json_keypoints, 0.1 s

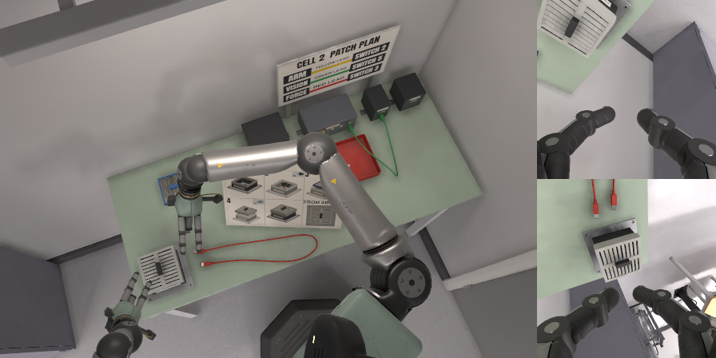R 613 10 323, -9 44 -89, -83 46 31, 11, tips 0 -16 145, 23 100 131, 0 14 147, -23 103 129. L 573 304 305, 52 1 -85, -14 99 -7, 20, tips 0 19 144, 23 -98 133, 0 -18 147, -23 -98 133. Base. Camera 184 40 1620, 25 -22 -94, -72 -69 -3
{"right": {"points": [623.6, -43.0, 429.9, 626.2, 2.5, 317.7, 600.0, 17.1, 327.5], "thumb": [0.0, -15.5, 144.6], "index": [23.0, 100.4, 131.2], "middle": [0.0, 13.7, 146.7], "ring": [-23.0, 102.6, 129.2]}, "left": {"points": [510.5, 302.3, 407.0, 570.4, 323.6, 303.2, 576.0, 284.0, 306.1], "thumb": [0.0, 19.3, 144.5], "index": [23.0, -97.8, 133.4], "middle": [0.0, -18.5, 146.6], "ring": [-23.0, -98.4, 132.9]}, "base": [0.0, 0.0, 0.000]}

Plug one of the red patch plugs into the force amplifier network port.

{"right": {"points": [624.0, -43.5, 429.7, 626.7, 2.1, 317.6, 600.4, 16.8, 327.5], "thumb": [0.0, -15.9, 144.8], "index": [23.0, 102.8, 128.7], "middle": [0.0, 13.5, 146.4], "ring": [-23.0, 102.7, 129.5]}, "left": {"points": [510.9, 302.0, 406.9, 570.6, 323.7, 303.1, 576.4, 283.6, 305.9], "thumb": [0.0, 19.7, 144.6], "index": [23.0, -102.4, 128.7], "middle": [0.0, -18.3, 146.3], "ring": [-23.0, -102.5, 128.8]}, "base": [-5.2, -0.5, 0.026]}
